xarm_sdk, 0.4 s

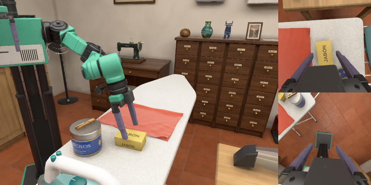R 330 6 1199, 0 0 -100, 0 -100 0, 80. L 607 384 944, 18 20 -96, 73 -68 0, 80. Camera 1132 210 1309, -86 34 -38, 37 93 0
right.set_servo_cartesian([330.4, 6.3, 1199.2, 180.0, 0.1, 0.0])
right.set_gripper_position(850)
left.set_servo_cartesian([606.8, 383.9, 944.4, -180.0, -15.5, 47.2])
left.set_gripper_position(845)

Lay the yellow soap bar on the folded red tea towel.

right.set_servo_cartesian([330.6, 6.4, 1199.1, 180.0, 0.1, 0.0])
left.set_servo_cartesian([605.9, 382.8, 909.8, -179.9, -13.9, 48.8])
